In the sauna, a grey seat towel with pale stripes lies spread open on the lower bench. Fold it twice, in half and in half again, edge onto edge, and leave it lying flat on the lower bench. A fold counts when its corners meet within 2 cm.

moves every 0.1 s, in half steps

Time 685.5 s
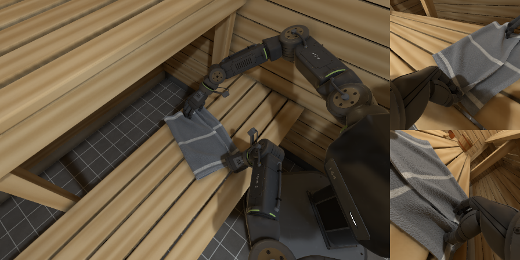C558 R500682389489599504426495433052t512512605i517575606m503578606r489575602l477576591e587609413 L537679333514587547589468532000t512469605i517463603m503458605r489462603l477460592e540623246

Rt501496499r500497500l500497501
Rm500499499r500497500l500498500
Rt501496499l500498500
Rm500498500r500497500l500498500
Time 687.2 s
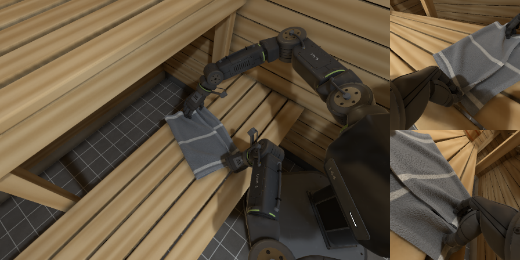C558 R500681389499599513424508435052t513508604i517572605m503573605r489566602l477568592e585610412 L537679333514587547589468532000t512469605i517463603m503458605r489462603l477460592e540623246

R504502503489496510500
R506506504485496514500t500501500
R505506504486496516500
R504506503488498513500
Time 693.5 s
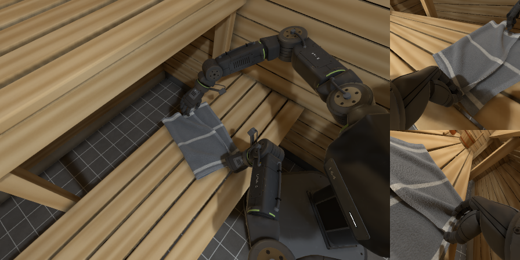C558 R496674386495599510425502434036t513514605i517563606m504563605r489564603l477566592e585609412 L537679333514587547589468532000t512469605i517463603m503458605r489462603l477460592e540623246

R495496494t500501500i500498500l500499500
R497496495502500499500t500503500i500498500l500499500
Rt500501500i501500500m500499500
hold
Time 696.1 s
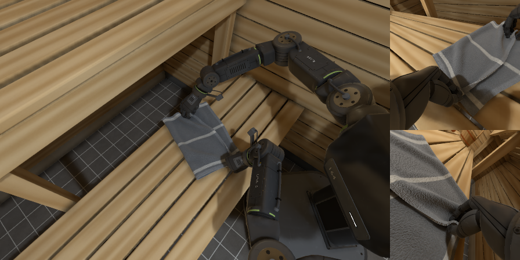C558 R494681385494599509425502434006t513529605i517547605m504549605r489547603l477551592e582613411 L537679333514587547589468532000t512469605i517463603m503458605r489462603l477460592e540623246

R495500496t500505500m500495500r500494500l500495500
Rt500505500i500494499m500495500r500494500l500495500
R498500496t500507499i500494498m500495500r500494500l500495500
R499500498t500506499m500495500l500495500
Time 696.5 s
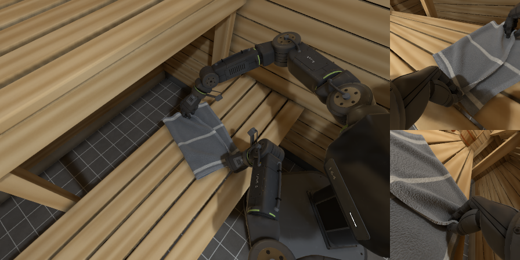C558 R494681385494599509425502434002t513530606i518544606m504545606r489540603l476545592e581613410 L537679333514587547589468532000t512469605i517463603m503458605r489462603l477460592e540623246

Rt500503499i500498500m500494500l500495500
Rm500493499l500496500
Rt500511497i500495498m500497498
Rt501519494i499492497m500497497
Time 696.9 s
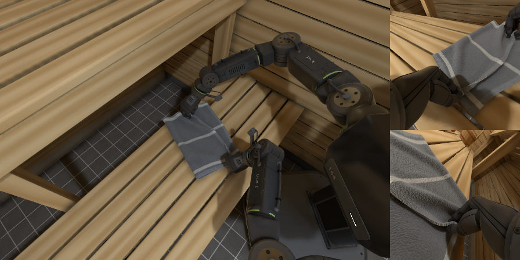C558 R494681384494599509425502434001t513528606i518542605m504542606r489538603l476540592e581614410 L537679333514587547589468532000t512469605i517463603m503458605r489462603l477460592e540623246

Rt502523492i499490496m500496496
Rm500495497
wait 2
R500488500502502499500 L500494500500502500500
R500472500505504497500 L497486499500504500500
R500450500509508495500 L494476501502510499500
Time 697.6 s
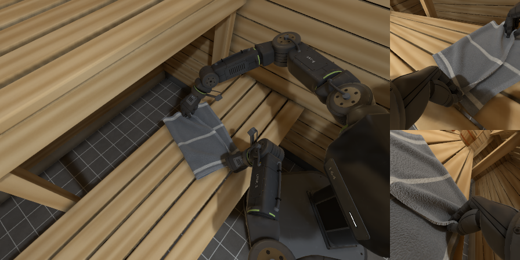C558 R494680385495599510424502435000t513530606i517542606m503543606r489538603l476540592e581613410 L537678333515587547589468531000t512469605i517463603m503458605r489462603l477460592e540622246

R500432500512510494500i499490496 L489468501502514499500
R498418501516512492500 L485462501504516498500
R498416501518514491500 L480462501504516498500
R496422502518514491500 L477464503504516498500
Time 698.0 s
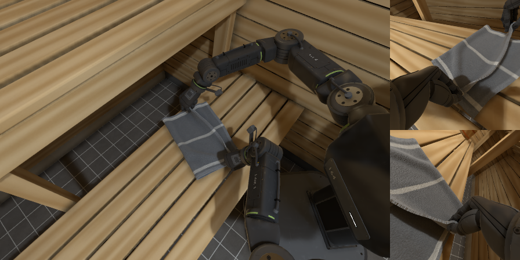C558 R493670385500599517421510439000t512530606i517542605m503543606r489538603l476540592e581610411 L535673333519586547591467524000t512469605i517463603m503458605r489462603l477460592e539620244

R496434502516512492500t502522492 L479470502502514499500
R498456501511508495500 L485480501502510499500
hold
L497494499
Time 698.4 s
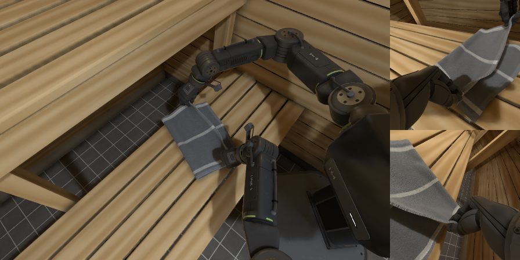C558 R493662386504597523418517445000t512530606i517542605m503543606r489538603l476540592e580609411 L532669333523586546592466518000t512469605i517463603m503458605r489462603l477460592e538618242

hold
R502496499
hold
R503500501 L502500499
R513508509501502497500 L506504504500502500500
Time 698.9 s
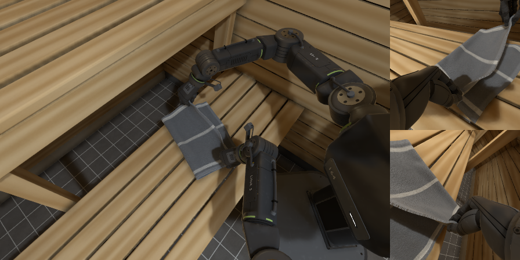C558 R493661386504597524418517445000t512530606i517542605m503543606r489538603l476540592e580609411 L532669333523586546592466518000t512469605i517463603m503458605r489462603l477460592e538618242

R523522519501504493500 L512510510500504500500
R539536532502506486500 L519518515500508500500
R549548543502508481500 L525524519500508500500
R557556550501510479500 L529530521502510499500e514540518
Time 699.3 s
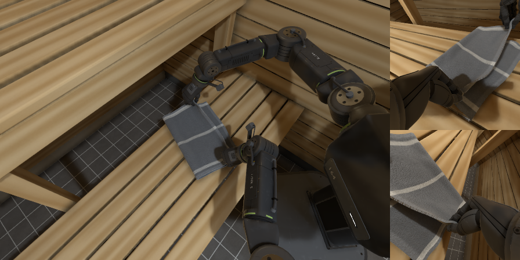C558 R499667391512596524418523448000t512529606i517542605m503543606r489538603l476540592e582609411 L535672336524586545593466515000t512469605i517463604m503458605r489462603l477460592e539619244

R558560551501510479500 L529532521502508499500e515544517
R552556545502508481500 L525530519502508499500e516546519
R544548538502508486500 L522526516500508500500e514538515
R535538529503506487500 L518520513e514536511
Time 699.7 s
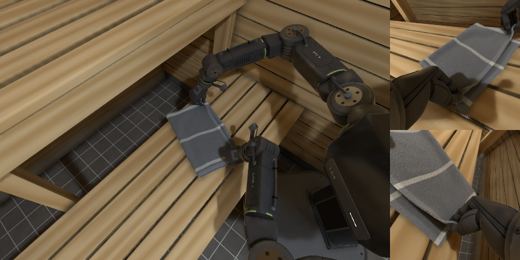C558 R507676398522595524418531452000t512529606i517542605m503543606r489538603l476540592e585608412 L539677339527585544593465510000t512469605i517463604m503458605r489462603l477460592e541625246

R527526522 L513514509e513532507
R518516513502502495500 L509508504
R510508506
hold
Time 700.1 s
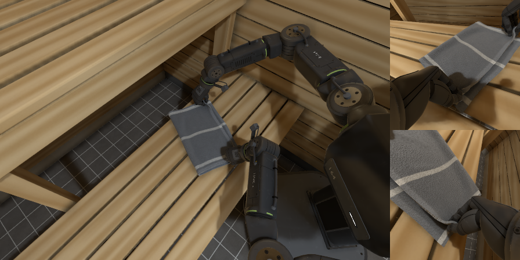C558 R510679400525594524419534453000t512529606i517542605m503543606r489538603l476540592e586607413 L540679340527586544593465509000t512469605i517463604m503458605r489462603l477460592e543629247

L502500499
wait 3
R486466494 L491476496
R472432490504500503500 L481452489501502502500
R461394482 L470428486e478442484
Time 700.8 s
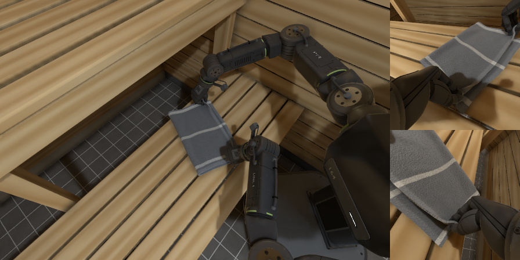C558 R508675400525594524419534453000t512529606i517542605m503543606r489538603l476540592e586608412 L539676339527586544593465509000t512469605i517463604m503458605r489462603l477460592e542628247

R459370476505502504500 L465416484e474422484
R467360474505502504500 L469410487502502499500e473402487
R477362478506502504500 L475410490e479410490
R493386486 L486424494e487426496
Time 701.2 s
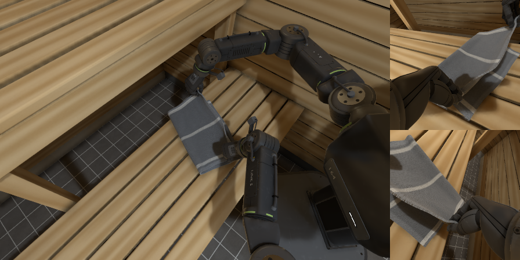C558 R502656396523594526417533454000t512529606i517542605m503543606r489538603l476540592e583607412 L534663337527585544594466508000t512469605i517463604m503458605r489462603l477460592e538616244

R504418494505502502500 L496444497e492442497
R513462503 L505474502
R518502509501500497500 L513500504
R526546516499500494500 L522530509
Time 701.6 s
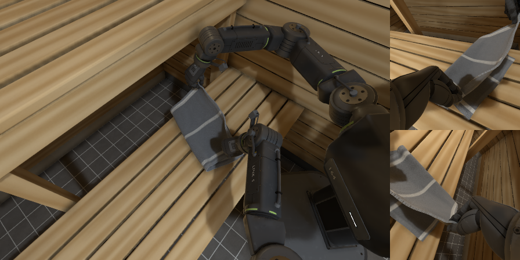C558 R503647396523593528417534456000t512529606i517542605m503543606r489538603l476540592e583605412 L534657338528585545593465508000t512469605i517463604m503458605r489462603l477460592e537609244

R533580521498500492500 L530554510
R538608526498500492500 L533572512
R539620527499500494500 L532580510e515572512
R537620524499500494500 L530580510e521586510
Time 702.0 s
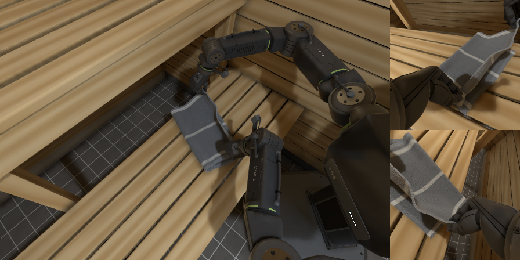C558 R507658399527592527418537455000t512529606i517542605m503543606r489538603l476540592e587605413 L537665339528585544593465508000t512469605i517463604m503458605r489462603l477460592e538615247

R532610519499502494500 L524574508e524590508
R527586513499502494500 L519558506e522568507
R521562510499500494500 L513542504
R513536504 L507524501
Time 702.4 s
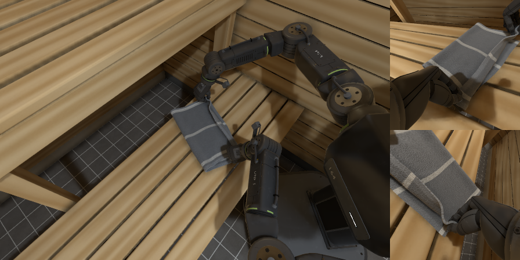C558 R512675402530592526420539456000t512529606i517542605m503543606r489538603l476540592e587606413 L541676341528585544593465508000t512469605i517463604m503458605r489462603l477460592e542627248

L504512500
hold
hold
hold
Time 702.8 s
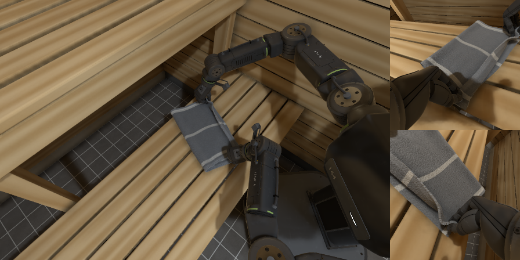C558 R513678403531591526420540455000t512529606i517542605m503543606r489538603l476540592e587607413 L542679341528585544593465508000t512469605i517463604m503458605r489462603l477460592e542628248

R490474494499498503500 L493474495498498501500
R478448487497496508500 L484446490496494502500
R460414474497494515500 L469414482495490503500e479436495
R448392464496492518500 L458392474493486504500e472394494
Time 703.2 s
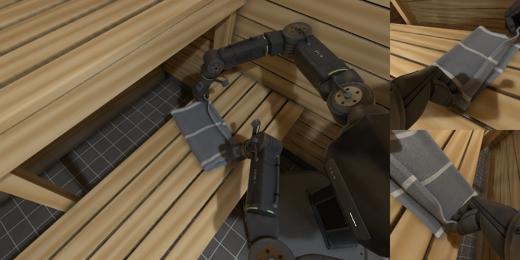C558 R509671401527593526419536453000t512529606i517542605m503543606r489538603l476540592e587606413 L538671339526586544593466512000t512469605i517463604m503458605r489462603l477460592e541624247

R435382452497490520500 L450384465491484505500e471358488
R430382442497488520500e474506493 L445384454489484505500e479338481
R422392430498488521500 L440392443491484505500t502490497e488352468
R417400421496490522500 L437400433491484505500t502488497i500503499e498366461
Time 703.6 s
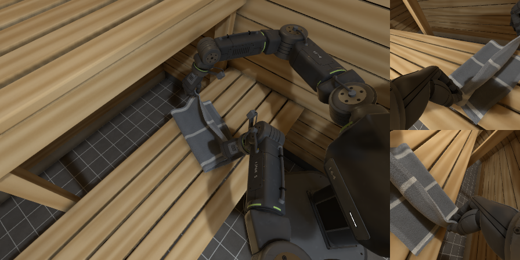C558 R498654392515596525419526448000t512530606i517542605m503543606r489538603l476540592e582607411 L530654332520589541593470521000t512469605i517464603m503458605r489462603l477460592e537602245

R412414412495490521500 L433410426491484505500t501491498i500502500e504390451
R409426405497490520500 L431422418491484505500e510398445
R406442400497490520500 L429436413491484505500e517400446
R403452394497490520500e407510449 L429446409491484505500e525394449
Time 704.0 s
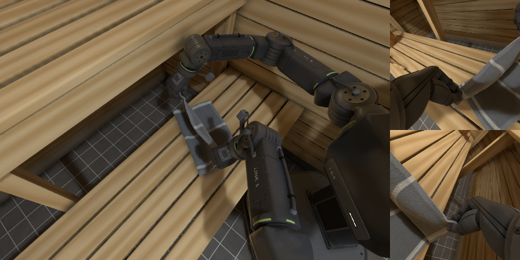C558 R483643377504597523420517443000t512530606i517542605m503543606r489538603l476540592e569610406 L519642320514591539591473530000t511468605i518463604m503457606r489462603l477460592e538585236

R402464393496490522500e410506443 L428458407491484505500t502491497e527408452
R401474389496490522500e412504437 L427468405491484505500e522438451
R402486388496490522500 L426480403490484503500e514468448
R402496386496488522500 L425492401490484503500e509488448
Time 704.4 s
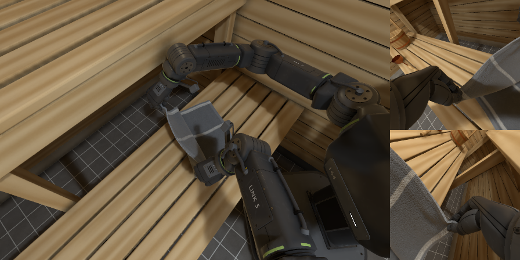C558 R469639363494598521421508439000t512530606i517543605m503543606r489538603l476540592e555611397 L508638307510593536589476538000t511468605i518463604m503457606r489462603l477460592e542574228

R403502385498488521500 L424500400491484505500
R403506385497490520500 L421506399491486505500
R403508385497490520500 L418508396491486505500
R407508388497492520500 L420508400493486504500
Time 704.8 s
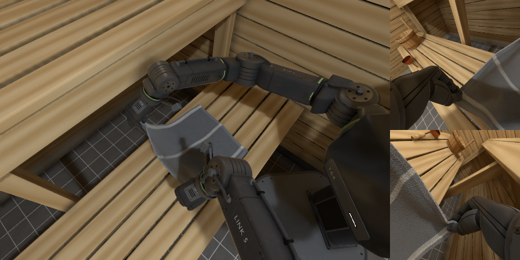C558 R451640343482597518425498434000t512530606i517543606m503543606r489538603l476540592e543613384 L494639290505595532586479547000t511468605i518463604m503457606r489462603l477460592e542574220

R431508409499492516500 L440508418495488503500
R464508442503494510500 L471508447499492503500m500504498
R516510496504498500500 L520508499504498500500
R559510546508502494500 L562510547509502500500e499496512
